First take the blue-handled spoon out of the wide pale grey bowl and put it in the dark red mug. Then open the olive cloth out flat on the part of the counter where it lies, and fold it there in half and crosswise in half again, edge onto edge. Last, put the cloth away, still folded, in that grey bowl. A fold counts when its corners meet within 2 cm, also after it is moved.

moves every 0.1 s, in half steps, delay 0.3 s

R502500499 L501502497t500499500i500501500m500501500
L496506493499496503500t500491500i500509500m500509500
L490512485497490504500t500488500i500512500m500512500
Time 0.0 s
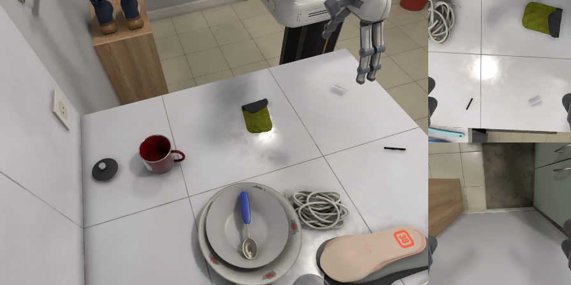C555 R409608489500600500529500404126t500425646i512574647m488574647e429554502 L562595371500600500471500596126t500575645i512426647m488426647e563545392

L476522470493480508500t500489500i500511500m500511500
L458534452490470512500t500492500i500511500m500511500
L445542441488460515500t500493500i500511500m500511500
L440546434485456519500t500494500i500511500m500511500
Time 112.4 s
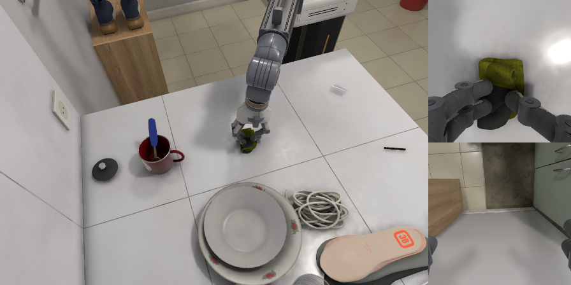C555 R409608489500600500529500404126t500425646i512574647m488574647e429554502 L514667370483599500598517505019t500516644i512480648m488480647e532605392

L508500498495470539500i500506499m500505499
L510502497493452535500
L509504495493434526500t500507502
L507504496495420516500m500501500
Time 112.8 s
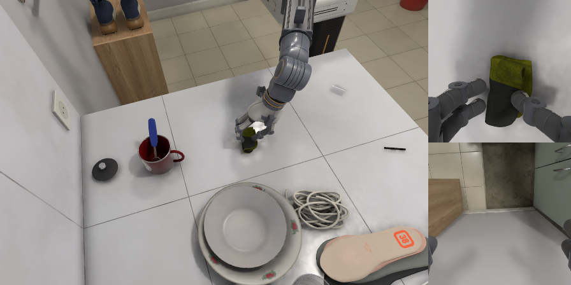C555 R409608489500600500529500404126t500425646i512574647m488574647e429554502 L515665370458591494590542513025t500522645i512480647m488480647e546608396

L504506495496414509500t500506503
L503506496497414504500t500505502
L502506495504418498500t500504502
L501508493511424495500t500504502
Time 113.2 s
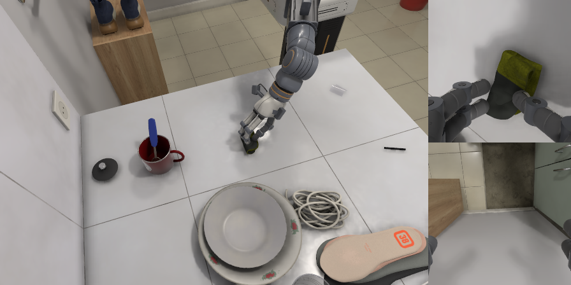C555 R409608489500600500529500404126t500425646i512574647m488574647e429554502 L516665369458585467566553553023t500522646i512482647m488482647e547610411

L503508492518442491500t500504502
L502512490526460489500t500503502
L500516491532480488500t500503501
L500518491533492490500
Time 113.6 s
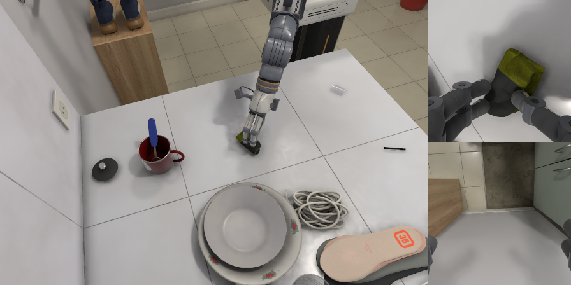C555 R409608489500600500529500404126t500425646i512574647m488574647e429554502 L517665367482589457534547582022t500521646i512482647m488482647e536608415

L500520491533498490500t500504501
L500520491533500490500t500505501
L498522492534500492500
L499522494534500492500
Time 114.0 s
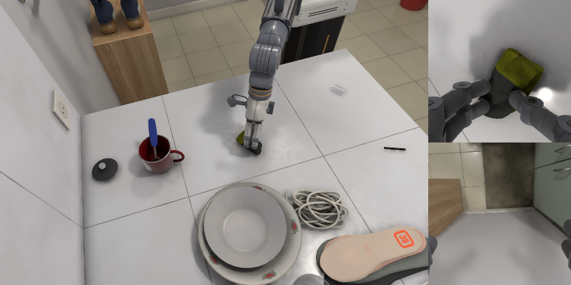C555 R409608490500600500529500404126t500425646i512574647m488574647e429554502 L517667367493597477528524593019t500518645i512482647m488482647e530605403

L500522496528500493500
L500524496521500494500t500507503
hold
L503522501506500499500
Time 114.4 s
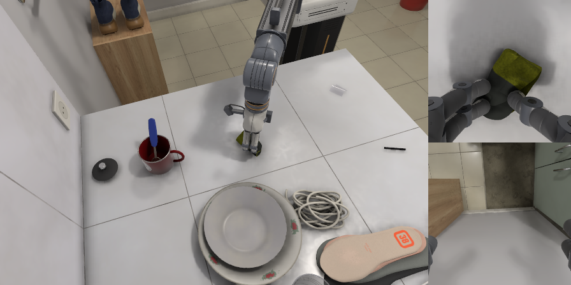C555 R409608489500600500529500404126t500425646i512574647m488574647e429554502 L517668366499600498530502596018t500518645i512483647m488483646e526605389

Lt500506502
Lm500497502
Lm500497503
Lm500496503
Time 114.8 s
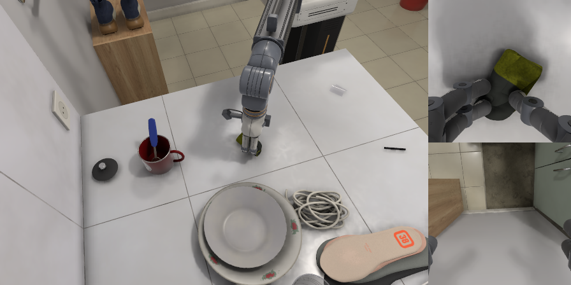C555 R409608490500600500529500404126t500425646i512574647m488574647e429554502 L517668365501600503530497595018t500519645i512483647m488484645e525605385

L502520504t500508502i500498500m500494503
L502512504m500493503
L504498503t500508502m500492503
L504480503503494501500m500492503
L505458504501486502500
L506436512499462503500t500497499m500498500
L511426521496440502500t500495499m500503499
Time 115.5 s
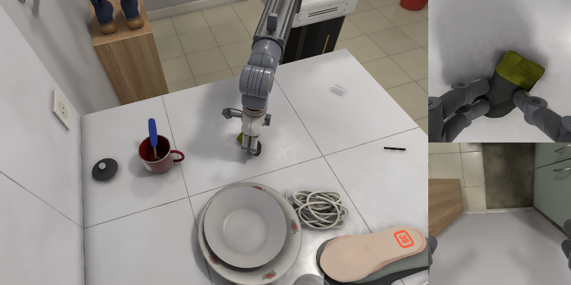C555 R409608489500600500529500404126t500425646i512574647m488574647e429554502 L517666366501600504528496596029t500526647i512481647m488479648e525603386

L513434520496438500500t500495498m500504498
L510450515497450499500t500497499
L505474506500470500500
hold
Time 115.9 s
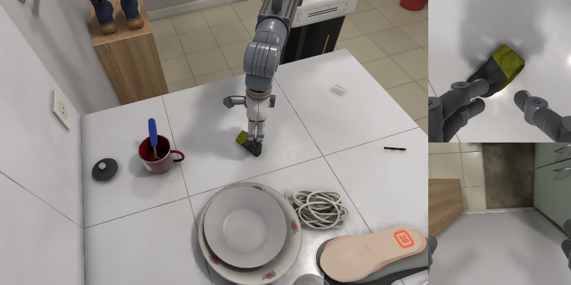C555 R409608489500600500529500404126t500425646i512574647m488574647e429554502 L519652369500600501494499600026t500522646i512481647m488479647e527592391

hold
hold
L498512496500486500500t500503500i500496500m500497500
L495524494500470500500
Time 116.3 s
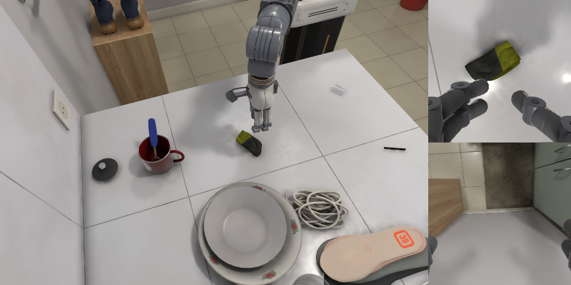C555 R409608489500600500529500404126t500425646i512574647m488574647e429554502 L519648370500600501481499598024t500521646i512481647m488480646e528589392

L491534491498456501500
L489538488498448501500
L489538488498446501500
L491538487500450500500
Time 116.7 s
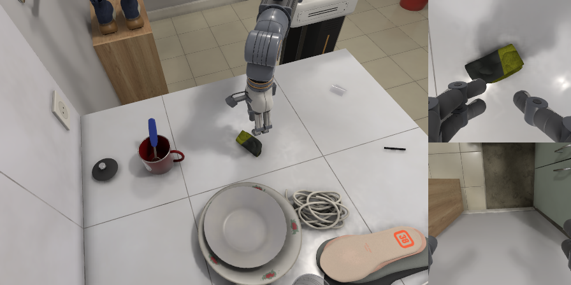C555 R409608489500600500529500404126t500425646i512574647m488574647e429554502 L518652370500600501463499593029t500524646i512477647m488478646e527592391

L493542490500460500500
L496546493500472500500
L498542496500484500500
L501536497
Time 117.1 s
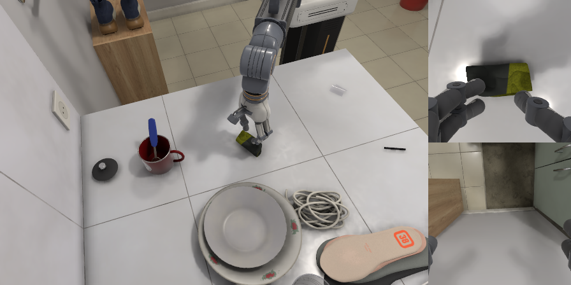C555 R409608489500600500529500404126t500425646i512574647m488574647e429554502 L516660367500600500433499575030t500524646i512477647m488477647e525598389

L502526499
L502518499
L502510499
hold
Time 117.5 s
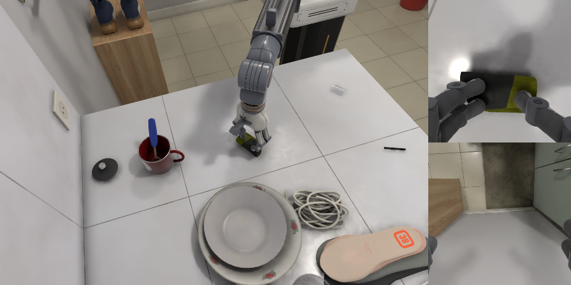C555 R409608489500600500529500404126t500425646i512574647m488574647e429554502 L515667367500600500428500570030t500524646i512477647m488477646e524604389

hold
Lt500495500i500505500m500504500
hold
Lt500495500i500505500m500504500
L502506499t500495500i500505500m500504500
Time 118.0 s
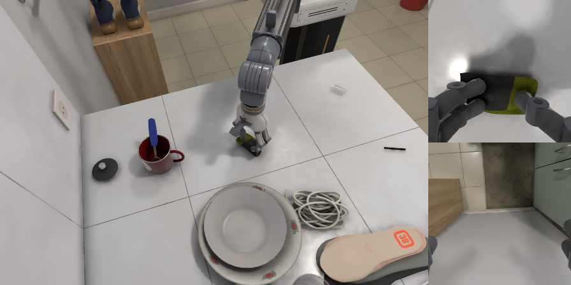C555 R409608489500600500529500404126t500425646i512574647m488574647e429554502 L515667367500600500428500570028t500523645i512478647m488478646e524605389

Lt500495500i500505500m500504500
Lt500495500i500505500
Lt500495500i500505500m500504501
Lt500495500i500505500
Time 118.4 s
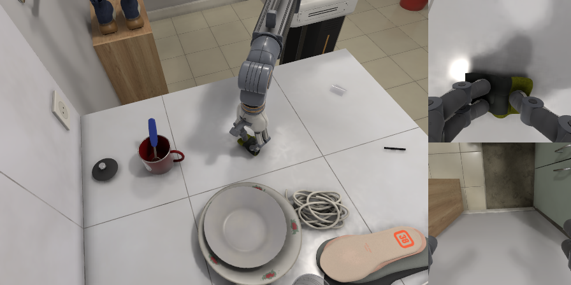C555 R409608489500600500529500404126t500425646i512574647m488574647e429554502 L515667367500600500428500570017t500517645i512484647m488483646e524605389

Lt500495500i500505500m500504500
Lt500495500i500506500m500506500
Lt500499499i500507499
Li500508499m500506499
Li500508499m500508499
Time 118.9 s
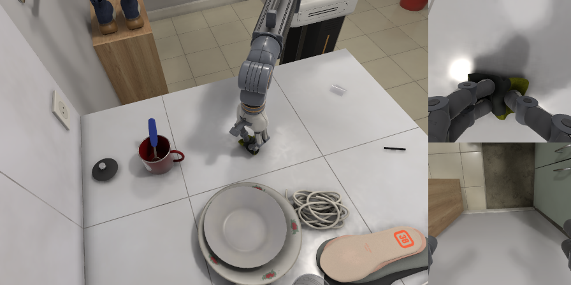C555 R409608489500600500529500404126t500425646i512574647m488574647e429554502 L515667367500600500428500570009t500513646i512488648m488486647e524604389

Li500503499
L500506500t500499499m500507499
Lt500495498i500506497m500504498
Lt500490496i500510496m500507496
Lt500485495i500513495m500511495
Lt500485494i500513495m500511495
hold
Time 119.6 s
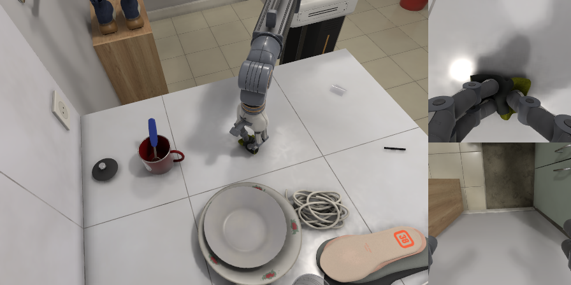C555 R409608489500600500529500404126t500425646i512574647m488574647e429554502 L515667367500600500428500570007t500515645i512492647m488491647e524604389

hold
L502496499
L502488499
L502472495498500501500
L500456487496498502500
L499446467491492505500
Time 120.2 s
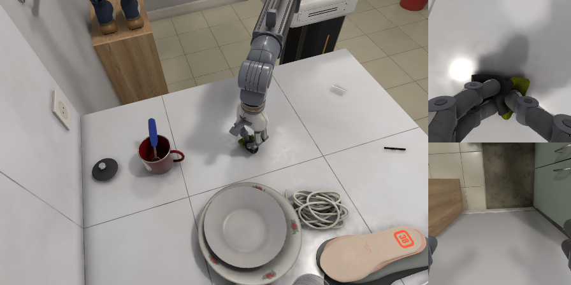C555 R409608489500600500529500404126t500425646i512574647m488574647e429554502 L515666367500600500428500570005t500514645i512492647m488492646e525603389

L496446448487488509500
L492446428480482513500
L492448414476478515500
L492460405472476516500
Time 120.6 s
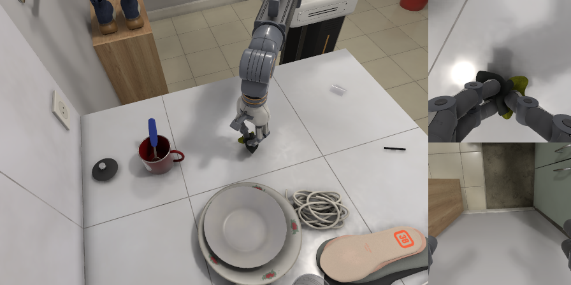C555 R409608489500600500529500404126t500425646i512574647m488574647e429554502 L515656361497600494425501566005t500514645i512492647m488492646e526595386

L492470401469474518500
L494484400467472519500
L494492400467472519500
L493496403469472518500
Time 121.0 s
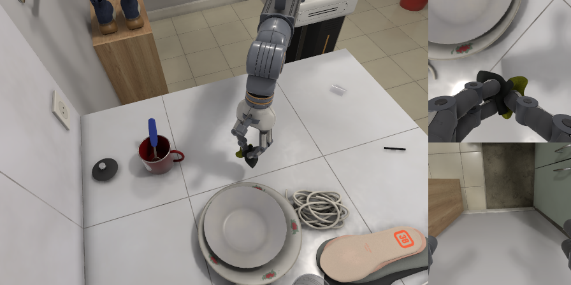C555 R409608489500600500529500404126t500425646i512574647m488574647e429554503 L512647342488596475415503552004t500513645i512492648m488492646e528589380

L493496412470474515500
L495498433475480513500
L498500456484488508500
L501502479
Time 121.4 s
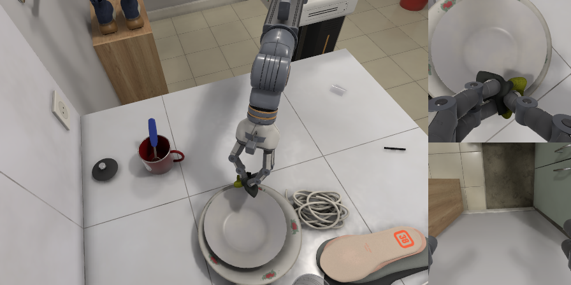C555 R409608489500600500529500404126t500425646i512574647m488574647e429554503 L510644321484586452406501534004t500513645i512493647m488492646e528592373

L501502493496498502500
hold
hold
hold
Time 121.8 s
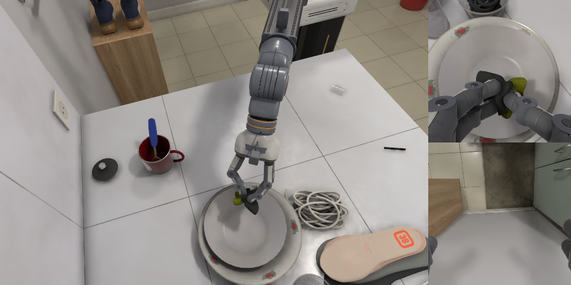C555 R409608489500600500529500404126t500425646i512574647m488574647e429554503 L510644316484582445404500528004t500513645i512493647m488492646e527594372

L502522495
L501544488503500501500
L499562485
L498566483504500498500
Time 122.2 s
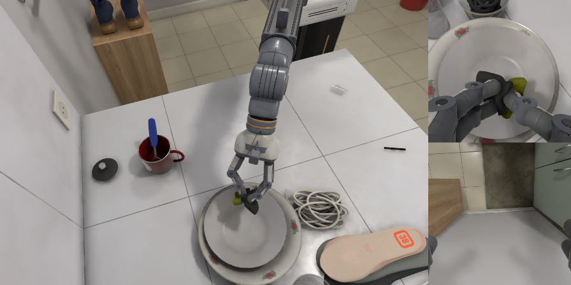C555 R409608489500600500529500404126t500425646i512574647m488574647e429554503 L510645316484582445404500528004t500513645i512493647m488492646e527595372

L498556483
L497544481
L497534481
L497530481
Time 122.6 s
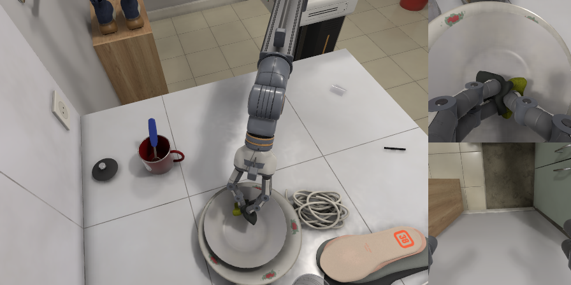C555 R409608489500600500529500404126t500425646i512574647m488574647e429554503 L509657312484583446404500528004t500513645i512493647m488492646e526605367

L496526484
L497522486
hold
hold
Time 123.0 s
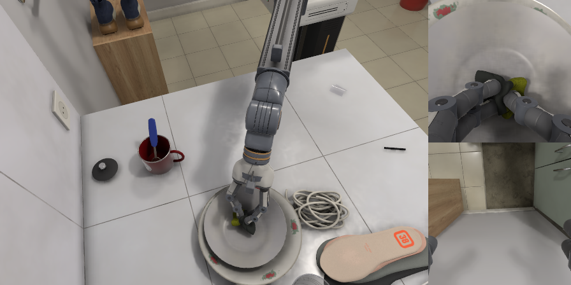C555 R409608489500600500529500404126t500425646i512574647m488574647e429554503 L508663309484583446404500528004t500513645i512493647m488492646e525610364

L502504499
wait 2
Lt500488495m500509496
Lt500494497i500504497m500503498
Lt500506500i500491499m500491500
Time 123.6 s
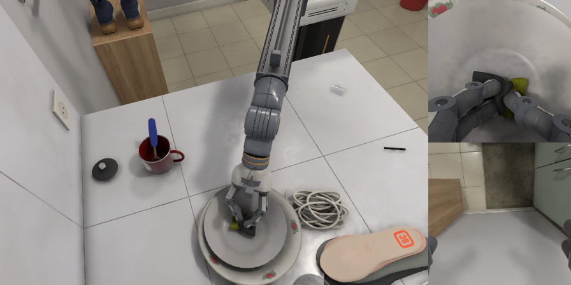C555 R409608489500600500529500404126t500425646i512574647m488574647e429554503 L508665308484583446404500528004t500513645i512493647m488492646e525612363

Lt500513500i500482499m500483500
Lt500514501i500482500m500482501
Lm500484501
Li500495500m500489500
Lt500501500m500492500
hold
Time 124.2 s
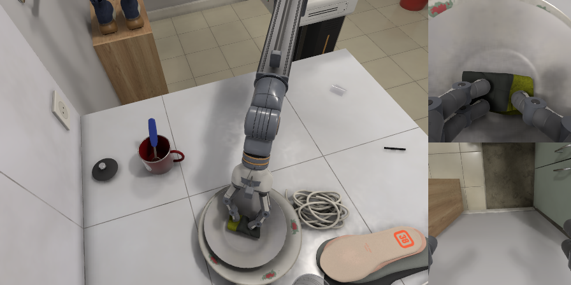C555 R409608489500600500529500404126t500425646i512574647m488574647e429554503 L508665308484583446404500528031t500525645i512477647m488477646e525612363

Lm500498501
Lt500497499i500502499
Lt500494499i500505499m500504500
Lt500492498i500506499m500507499
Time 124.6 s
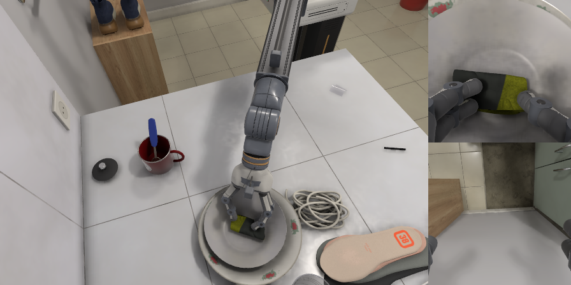C555 R409608489500600500529500404126t500425646i512574647m488574647e429554503 L508665308485583446404500528038t500527645i512474647m488469646e525612363

hold
Lt500497500
hold
L502500499t500501501
L503494501i500500501m500500501
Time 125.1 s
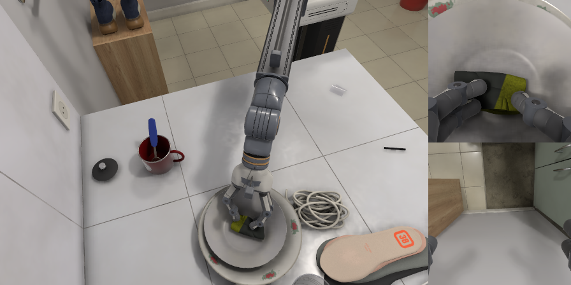C555 R409608489500600500529500404126t500425646i512574647m488574647e429554503 L508665308485583446404500528025t500519644i512480646m488475646e525612363

L503484505
L505470509t500501501
L505458515
L511446526t500507501i500494500m500499500
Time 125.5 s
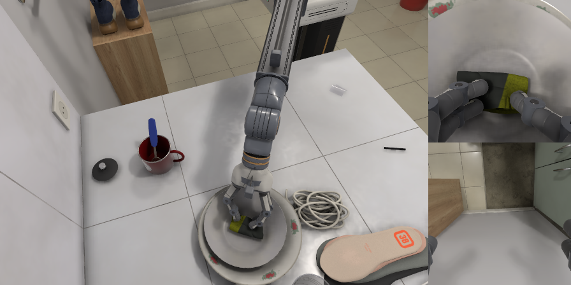C555 R409608489500600500529500404126t500425646i512574647m488574647e429554503 L508664308484583446404500528025t500520645i512480646m488475646e525610364

L513440538
L516434544
L516434548
L516432548
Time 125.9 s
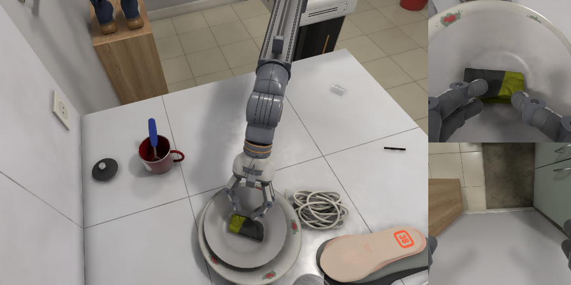C555 R409608489500600500529500404126t500425646i512574647m488574647e429554502 L509654313484583446404500528030t500523646i512477647m488475646e527601369

L515434546
L513446538
L512460528
L507478514
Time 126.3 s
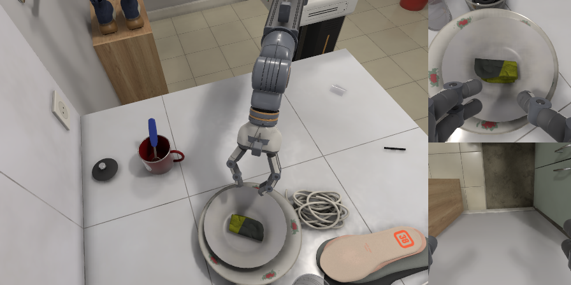C555 R409608489500600500529500404126t500425646i512574647m488574647e429554502 L512640323484583446404500528036t500527646i512474646m488474647e530589379

L505494504
hold
hold
hold
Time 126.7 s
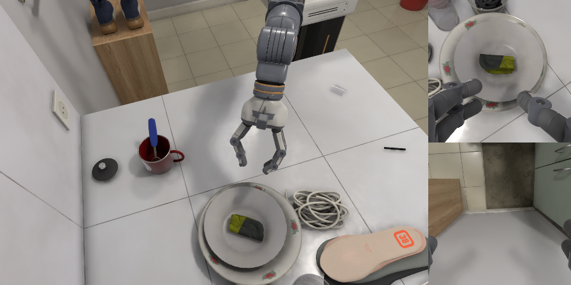C555 R409608489500600500529500404126t500425646i512574647m488574647e429554502 L514632328484583446404500528036t500527646i512474646m488474647e531584384

hold
hold
hold
hold
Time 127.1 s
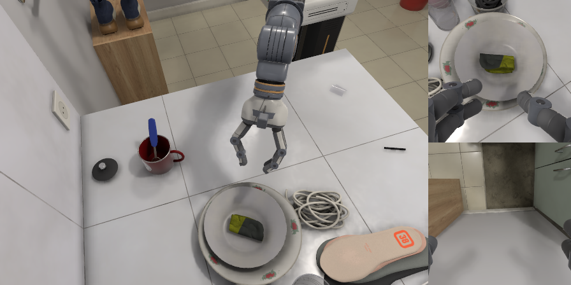C555 R409608489500600500529500404126t500425646i512574647m488574647e429554503 L514632328484583446404500528036t500527646i512474646m488474647e531584383

hold
hold
hold
hold
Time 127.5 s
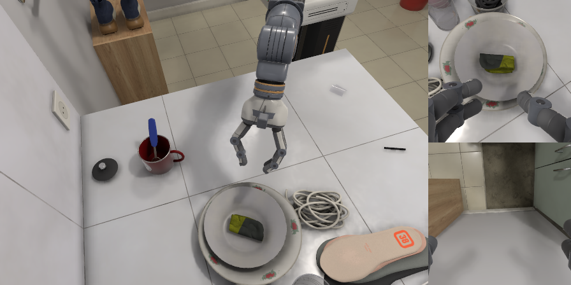C555 R409608489500600500529500404126t500425646i512574647m488574647e429554503 L514632328484583446404500528036t500527646i512474646m488474647e531584383

done
